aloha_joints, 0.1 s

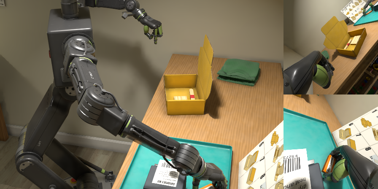R joints 71 86 -100 66 140 -41 -68, 407 -601 860, 0 0 -100, 93 36 0, 61, tips 15 10 125, 21 86 126, 4 86 125, -13 81 122, -28 83 109. L joints 59 90 -62 119 108 -37 -25, 425 295 1022, 19 -18 -97, -70 67 -26, 0, tips 21 -44 81, 18 -48 125, 6 -43 74, -10 -40 67, -22 -38 60. Torso joints 443. Base. Camera 67 -1422 1732, 14 85 -50, 98 -17 -2
[1.021, 1.570, -1.083, 2.077, 1.877, -0.650, -0.433, 0.00, 0.021, -0.044, 0.081, 0.018, -0.048, 0.125, 0.006, -0.043, 0.074, -0.010, -0.040, 0.067, -0.022, -0.038, 0.060, 1.242, 1.503, -1.746, 1.158, 2.448, -0.722, -1.195, 0.64, 0.015, 0.010, 0.125, 0.021, 0.086, 0.126, 0.004, 0.086, 0.125, -0.013, 0.081, 0.122, -0.028, 0.083, 0.109, 0.443, 0.000, 0.000, 0.000]

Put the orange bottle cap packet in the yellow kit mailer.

[1.021, 1.570, -1.083, 2.077, 1.878, -0.650, -0.434, 0.00, 0.021, -0.044, 0.081, 0.017, -0.048, 0.125, 0.006, -0.043, 0.074, -0.010, -0.040, 0.066, -0.022, -0.038, 0.060, 1.269, 1.523, -1.725, 1.183, 2.389, -0.747, -1.143, 0.48, 0.016, 0.021, 0.124, 0.021, 0.079, 0.126, 0.004, 0.081, 0.125, -0.013, 0.081, 0.122, -0.028, 0.083, 0.109, 0.443, 0.000, 0.000, 0.000]
